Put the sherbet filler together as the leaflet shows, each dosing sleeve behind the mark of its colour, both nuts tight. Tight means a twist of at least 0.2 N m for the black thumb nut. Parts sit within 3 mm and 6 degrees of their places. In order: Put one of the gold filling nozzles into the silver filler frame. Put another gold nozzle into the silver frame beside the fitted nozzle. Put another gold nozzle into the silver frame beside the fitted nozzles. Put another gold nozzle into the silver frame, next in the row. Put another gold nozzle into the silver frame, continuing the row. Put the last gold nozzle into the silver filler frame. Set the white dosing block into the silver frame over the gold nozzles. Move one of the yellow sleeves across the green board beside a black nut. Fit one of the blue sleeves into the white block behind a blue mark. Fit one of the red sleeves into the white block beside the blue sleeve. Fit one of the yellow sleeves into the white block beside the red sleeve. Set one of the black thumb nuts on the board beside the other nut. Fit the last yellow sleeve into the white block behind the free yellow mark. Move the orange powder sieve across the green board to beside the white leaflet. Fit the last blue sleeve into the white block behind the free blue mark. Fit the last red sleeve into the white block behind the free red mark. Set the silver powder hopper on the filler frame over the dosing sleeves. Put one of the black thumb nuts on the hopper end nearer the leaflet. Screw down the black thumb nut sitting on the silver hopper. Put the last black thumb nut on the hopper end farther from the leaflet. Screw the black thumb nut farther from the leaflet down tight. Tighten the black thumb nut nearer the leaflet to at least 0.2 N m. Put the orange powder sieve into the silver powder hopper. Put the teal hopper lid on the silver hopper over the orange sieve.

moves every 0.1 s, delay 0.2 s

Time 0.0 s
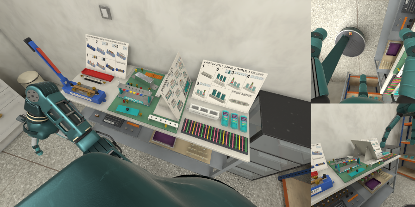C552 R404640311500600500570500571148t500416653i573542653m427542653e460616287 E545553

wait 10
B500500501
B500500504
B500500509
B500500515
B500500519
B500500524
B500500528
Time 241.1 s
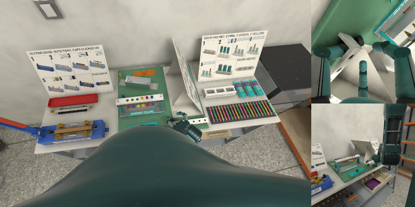C561 R530694332473556578472418549045t500469652i526515653m473515653e498647245 E493562

hold
R505500493
R511500486
R515499481
R517498481
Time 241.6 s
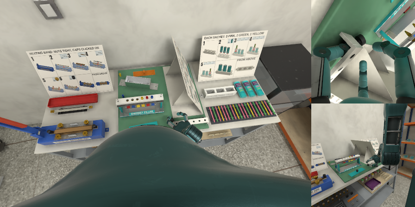C561 R531694330473556578472418549045t500469652i526515653m473515653e498647245 E493562

R518497482498499500500
R521495484496497499500t500497500i502501500m498501500
R527492487491492496500t500492500i507504500m494504500
R532489491485487494500
R534487497481484493500
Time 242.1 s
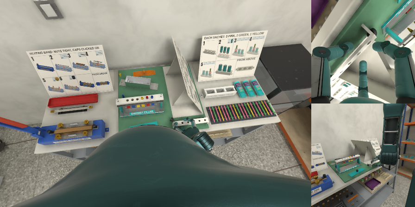C561 R541692321471559575470420551047t500468652i527516653m472516653e499647247 E493562

R534487502479483492500
R533488506479482492500
R532489508479482492500
R531490509479482491500
R530492509480482491500
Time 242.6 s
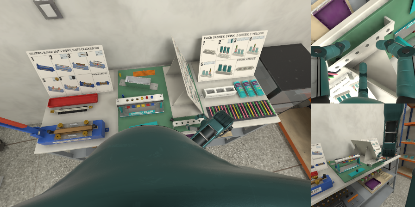C561 R558687319463583541444445561060t500461652i533519653m467519653e518644263 E493562

R529494511480481491500
R528496513480481491500
R525498516480481491500
R521502517482482491500
R516508515485484492500
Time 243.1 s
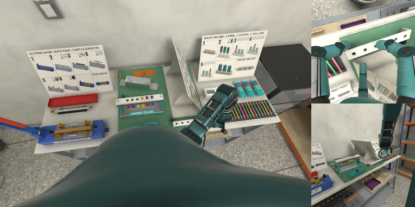C561 R572684323469595502420473554060t500461652i533519653m467519653e532634283 E493562

R512513511488487493500
R507516506493492495500
R502516502
R500511500
hold
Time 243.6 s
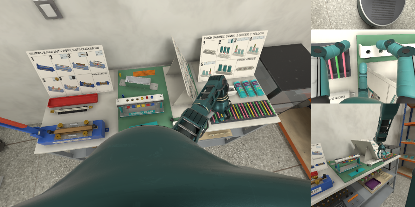C561 R580689329485594471407496535060t500461652i533519653m467519653e536623298 E493562

hold
R500500500500500500500
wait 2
R500506500
R500513500500500499500
R500515500
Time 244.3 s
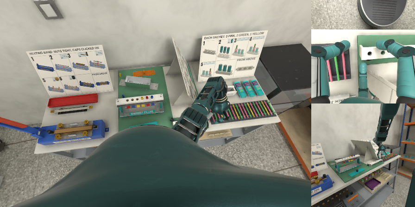C561 R580691329485595471407496535060t500461652i533519653m467519653e536622299 E493562

R500512500
R498507497
R495502494
R495500494
hold
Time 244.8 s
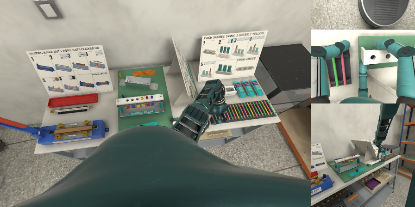C561 R580697328486595471406497535060t500461652i533519653m467519653e536621300 E493562

R501500502
R503499504
hold
hold
hold
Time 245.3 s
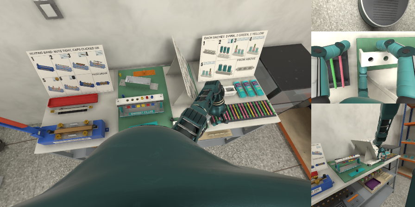C561 R580697328486595471406497535060t500461652i533519653m467519653e536622299 E493562

R500501501
R501502501
hold
hold
R497501497
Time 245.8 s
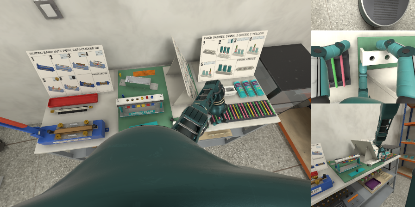C561 R580697328486595471406497535060t500461652i533519653m467519653e536621300 E493562

R495501494
R495501495
hold
R501500502
R503499503
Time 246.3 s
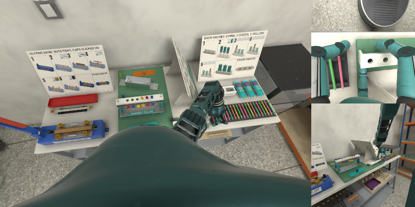C561 R579698327486595471406497535060t500461652i533519653m467519653e535624297 E493562

R503499503
hold
hold
hold
R500501499500500501500
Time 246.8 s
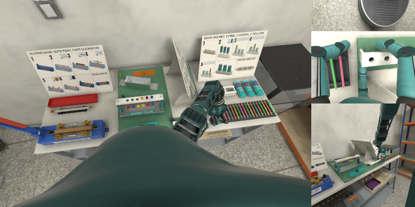C561 R579697328486595471406497535060t500461652i533519653m467519653e536622299 E493562

R499503499500501502500
R498503498500502502500
R497503496499503502500
R495502495499503503500
R494502494498503504500m499501500
R494502494498503505500
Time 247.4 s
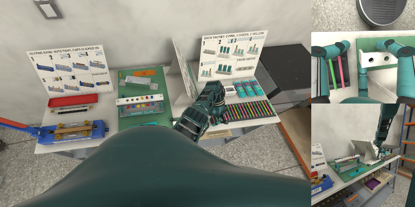C561 R579698327483594472407494537060t500461652i533519653m468519652e537622299 E493562

R495503493498503505500m498501501
R495503493499503504500
R494503493499503504500
R501501501499499500500
hold
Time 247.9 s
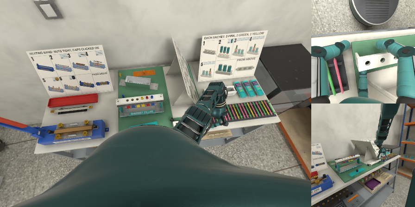C561 R577698325475593472410489543060t500461652i533519653m467519652e539620299 E493562

hold
hold
Rm497502501
hold
R501502500499501500500
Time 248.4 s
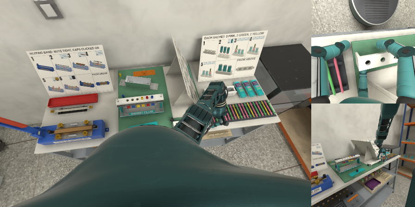C561 R578698326475593472410489542059t500461652i533519653m468518652e539619300 E493562

R503501502
R505500504m496502502
R505500505
R504500504500500500500m495503502
R502500502
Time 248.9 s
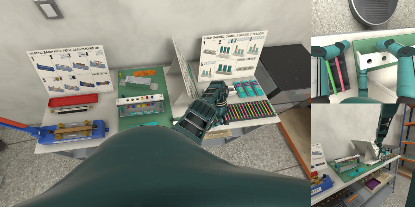C561 R579698327475592471410489543059t500461652i533519653m468518652e542615303 E493562

Rm494503501
hold
hold
R498501501m494503501
R496501501
R495501500
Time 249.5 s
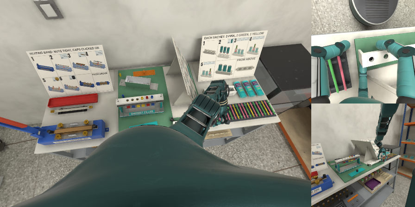C561 R579698328475592471410488543060t500461652i533519653m467519653e544610306 E493562

R494501497500501501500m495503500
R494501495
R494501494499501501500
R495501494
R495501495499500502500m499501500
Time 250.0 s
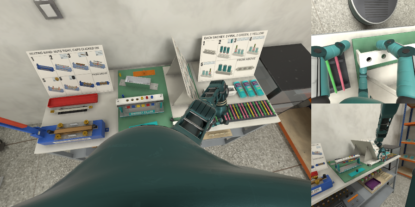C561 R578697327474593472411488544062t500461652i533519653m465520653e541616302 E493562

Rm500500501
Rm501499500
R499502500m502499501
R500502501m502499500
R502502502499500500500m503499500
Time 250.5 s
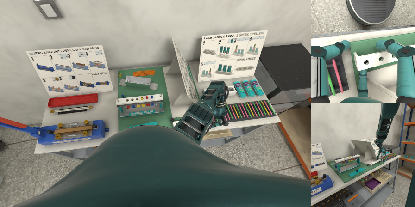C561 R577697326473592472411487544063t500461652i533519653m463521653e540618300 E493562

R503502502
Rm501499501
hold
hold
hold
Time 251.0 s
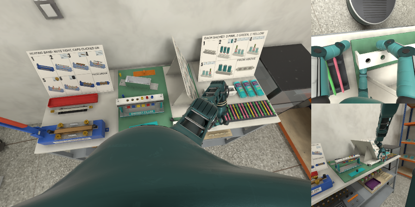C561 R578698327472592472411487544060t500461652i533519653m467519652e543613304 E493562

R498501497
R497501495m498501500
R495501493
R494501492499501501500
R494501493
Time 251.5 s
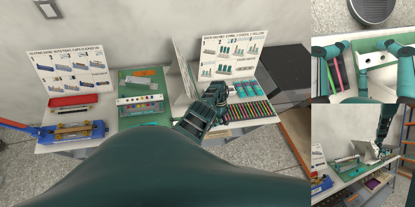C561 R577698326473592472411487544060t500461652i533519653m467519653e541616302 E493562

R495500494
R496500496
hold
hold
hold
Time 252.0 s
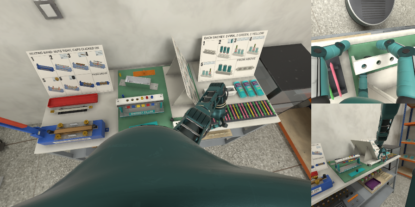C561 R575698324472592472412487545061t500461652i533519653m466519652e538621298 E493562

R501501501
R502501503
R504500505
R505500505
hold
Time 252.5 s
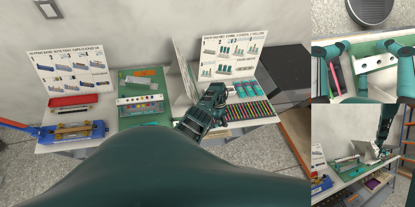C561 R576698325472592472412487545060t500461652i533519653m468519652e539620299 E493562

hold
R500500500
hold
hold
hold
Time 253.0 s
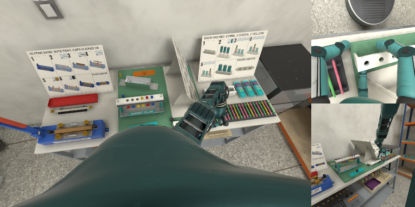C561 R577698326472592472412487545060t500461652i533519653m467519652e541617301 E493562

R499500499
R497500496
R495500495
R495501495
R495501495
R495501495
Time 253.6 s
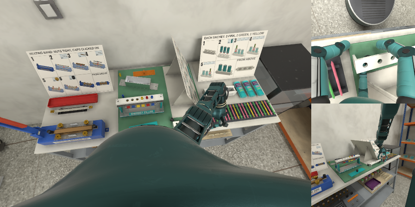C561 R576698324472592472412487545061t500461652i533519653m466519653e539620299 E493562

R496501496
hold
hold
hold
R501501501
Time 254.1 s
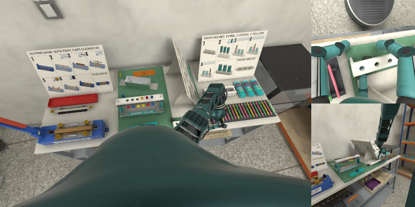C561 R574698323472592472412487545061t500461652i533519653m466519652e537623296 E493562

R503501503
R505501505
R507500506
hold
R502500502m498501501
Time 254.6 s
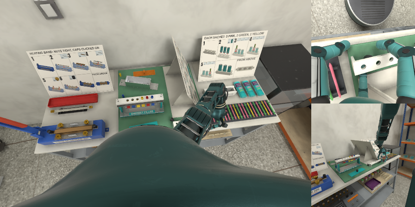C561 R576698324472592471412487545059t500461652i533519653m468518652e539621299 E493562

Rm498501501
hold
R501500501
R505498506
R509493510m497502501
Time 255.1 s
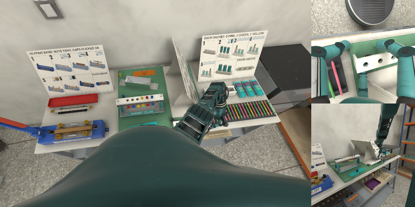C561 R576698325472592472412487545060t500461652i533519653m468519653e540618300 E493562

R508485508m498501500
R505479504m500500499
R501477501501502501500m501499499
R499478499502505502500
R499484497504510505500
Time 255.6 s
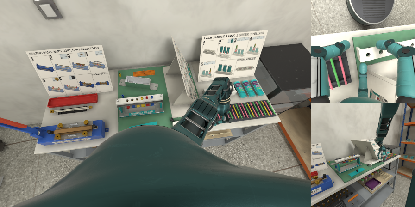C561 R579693328472592471412487545061t500461652i533519653m466520653e542614303 E493562

R500490496507515507500t500502500i497498500m502499500
R501494495509520508500t500505500i495497500m504498500
R501498494511523509500
R500500493512525510500t500505500i495497500m504498500
R499502492512525510500t500505500m504498500
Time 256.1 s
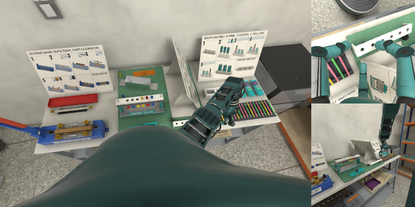C561 R579685327458590491427473563055t500464652i530518653m468518652e545618297 E493562

R498503492512524510500m504498500
R498504492512524509500t500503499i495497498m504498499
R498504492512524509500t500501500i499500500m501499500
R498505492512524510500m501499500
R498505492512525510500
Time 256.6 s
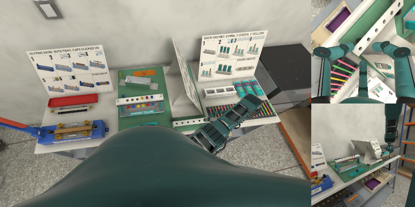C561 R578686324448580531466448578042t500471652i525514652m474515652e548624284 E493562

R497506492511525510500
R496505492511525511500
R496505492511525511500
R495504492509526511500
R493504493508526512500
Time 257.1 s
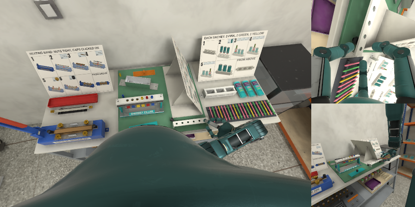C561 R577688322457561567511430571042t500471652i526515653m474515652e545632270 E493562

R492506494507527513500
R491508495507527514500
R490509498507527514500
R490510500507527514500
R490511502506527514500
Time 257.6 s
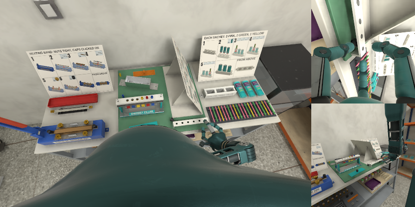C561 R574691319483544588556430545042t500471652i526515653m474515652e533640259 E493562

R490512502506526514500
R490510503506525514500
R491508504505523513500
R493506504504518510500
R495504502503512506500
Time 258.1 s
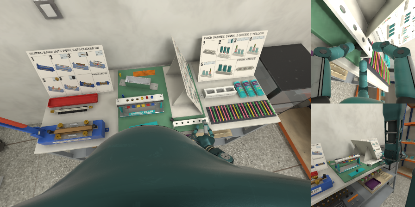C561 R571695320513535593582444509042t500471652i526515653m474515652e516646253 E493562

R498502501502506503500
hold
hold
hold
R502499503
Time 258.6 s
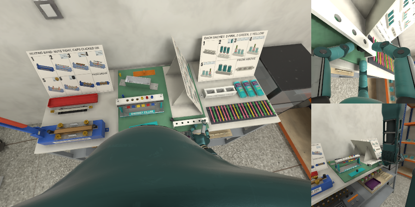C561 R569697321528533590588453490042t500471652i526515653m474515652e509647251 E493562

R503499507
R504499509
R504499509
R503499509
R503500510501500499500
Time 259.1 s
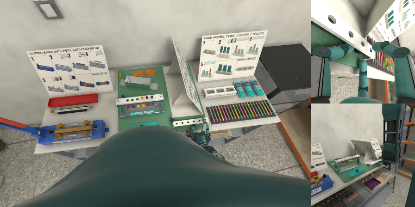C561 R570697324527533590588453491042t500471652i526515653m474515652e510646252 E493562

R503500509
R502500508
R502500505
R502502503t500502500i498499500m500500501
Ri496498499m501499500
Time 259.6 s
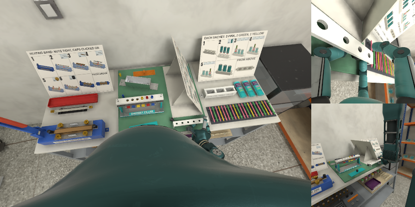C561 R571697329528532591587452490041t500471652i526515653m476514652e513646253 E493562

R501502500t500506498i492495497m505497498
Rt500509497i488493495m509495496
Rt500507498i492495497m507496498
Rt500505499i494496498m506496499
Rt500504499i497498499m505497499
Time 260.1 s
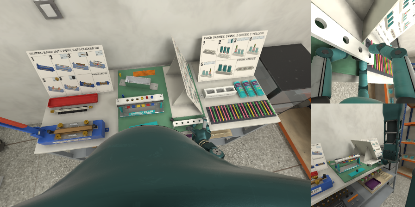C561 R572697329528532591587452490025t500477650i517510649m482510649e513646253 E493562

Rt500506499i496498499m507496498
R500500499t500506498
Rm507496497
Rt500507498i496498499
hold
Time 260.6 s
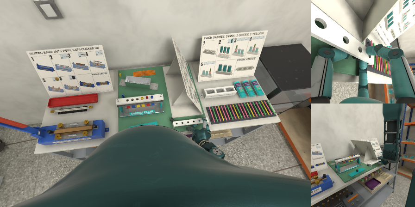C561 R572697328528532591587452490021t500478651i513508649m483510651e513646253 E493562

Rt500505499i498499500m506496498
R499500499t500504499i499500500m505497498
R499500496t500505498i498499499m506496497
R498500494t500504498i499500499m505497497
R497500493
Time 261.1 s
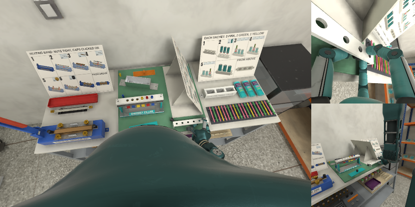C561 R571697328528532591587452490022t500478652i513508650m483510651e513646253 E493562

R497500493m504497498
R498500493
R498500494
R498499495
R498499494
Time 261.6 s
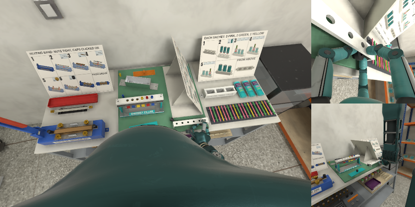C561 R570697325528532591587452490022t500478651i514508649m482510651e511646252 E493562

R498499494
R498500494i498499500m506496498
R498500494
R499500495
Rt500506498i498499499m507496497
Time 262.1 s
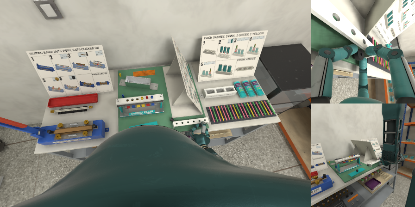C561 R569697322528532591587452490021t500478651i512507649m483510651e509647251 E493562

hold
Rm507495497
Rt500506498i499499500
Rt500507498m508495496
hold
Rt500510496i495497498m512493494
Rt500511495i494497497m513492493
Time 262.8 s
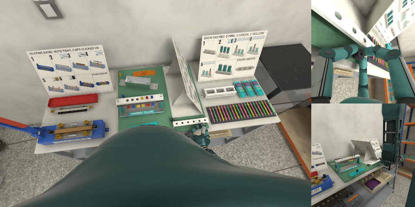C561 R569697321528532591587452490019t500479652i510506648m483510651e509647251 E493562

Rt500513495i493496496m515491492
Rm515491492
hold
Rm516491492
hold
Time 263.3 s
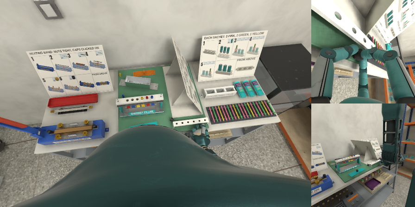C561 R569697321528532591587452490012t500480652i503502645m483510651e509647251 E493562

R499499498
R498496496
R498493495
R499491497
R500489499
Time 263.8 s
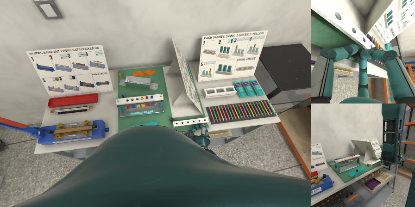C561 R569696320528532591587452490012t500479652i503501645m484510651e508647251 E493562

R500488500
R500488500
R499488501
R492485501
R481480502
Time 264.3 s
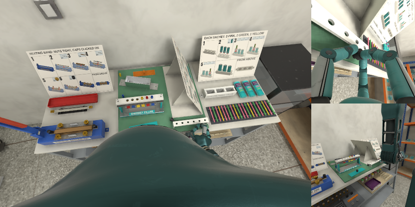C561 R568690319528532590587452490012t500479652i503501645m484510651e506647250 E493562

R469479504
R460482506
R455486506
R454489506501501501500
R458495505
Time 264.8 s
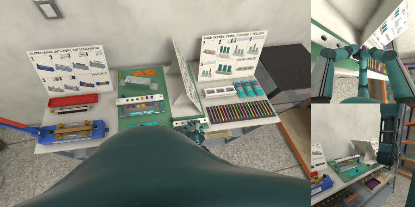C561 R555681321528533590587452490012t500479652i503501645m484510651e494647247 E493562

R464502504
R475509502500500500500
R488515501
R497514500
hold
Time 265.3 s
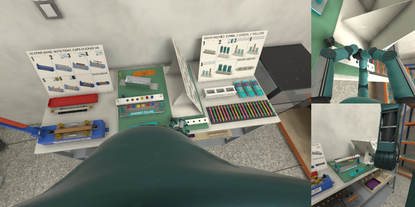C561 R538681323529533590588453489012t500479652i503501645m484509651e480643237 E493562

hold
R500500500
hold
R500503501
R501507502
R501510502
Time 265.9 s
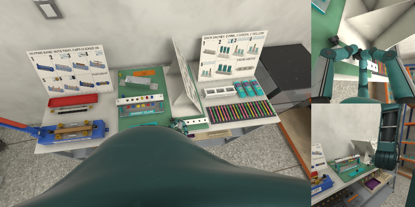C561 R537684323529533590588453489012t500479652i503501645m484509651e480643237 E493562

R501511501
R500508501
hold
hold
hold
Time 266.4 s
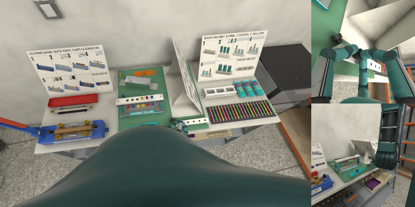C561 R537689323529532590588453489012t500479652i503501645m484509651e481644237 E493562

Rt500507497m508496496
R500500499t500499500m501500500
Ri501501500m499500500
R499499499t500499500i502501500m499501500
R499499499t500499500i503502501m498501500
R499499498t500498500i503502501m498501500
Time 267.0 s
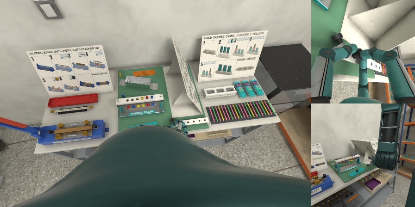C561 R537689323529533590588453489014t500477653i503502644m482510652e481644237 E493562

R497497492t500493500i513507504m494504500
R495495486i515509505
R497495489t500497500i515509506m496502501
R499498496i510506504
Ri506504503
